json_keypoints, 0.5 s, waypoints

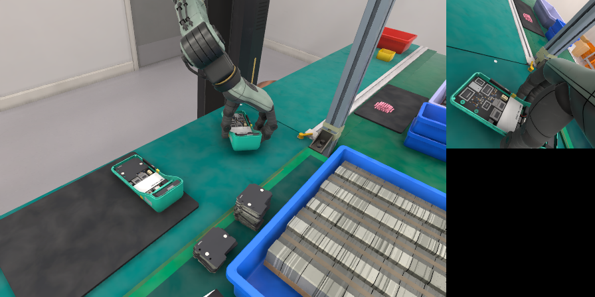R 180 348 30, 0 0 -100, -82 57 0, 64, tips 19 1 149, 27 83 150, 5 84 149, -16 83 146. Camera 675 696 460, -59 -50 -64, -69 72 7
{"arm": {"points": [180.4, 348.5, 149.7, 214.9, 324.7, 29.7, 145.8, 372.3, 29.7], "thumb": [18.9, 0.8, 149.4], "index": [27.4, 83.4, 150.2], "middle": [5.1, 84.3, 148.8], "ring": [-15.9, 83.2, 145.7]}}

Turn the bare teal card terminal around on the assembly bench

{"arm": {"points": [178.9, 349.1, 135.6, 209.3, 332.8, 15.5, 148.2, 366.2, 15.7], "thumb": [18.8, 27.8, 149.4], "index": [27.0, 65.8, 145.8], "middle": [5.2, 81.0, 147.8], "ring": [-15.9, 78.4, 144.6]}}
